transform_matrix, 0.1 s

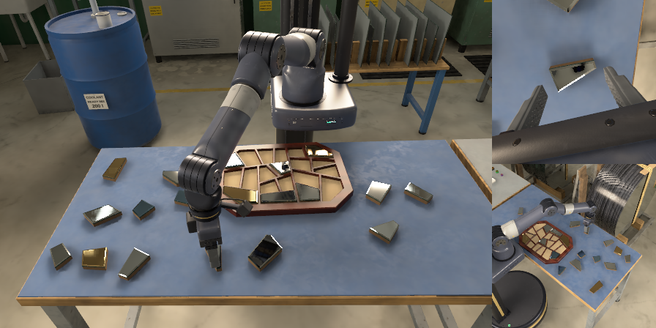R 670 -261 52, -1 0 -100, 98 20 0, 78. Base. Camera 1195 -135 722, -78 -5 -63, -3 100 -5
matrix: -0.198 0.980 -0.005 0.670 0.980 0.198 0.004 -0.261 0.005 -0.004 -1.000 0.052; gripper: 0.078
base: 0.000 0.000 0.000

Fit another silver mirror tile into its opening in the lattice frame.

matrix: -0.199 0.980 -0.005 0.671 0.980 0.199 0.004 -0.260 0.005 -0.004 -1.000 0.049
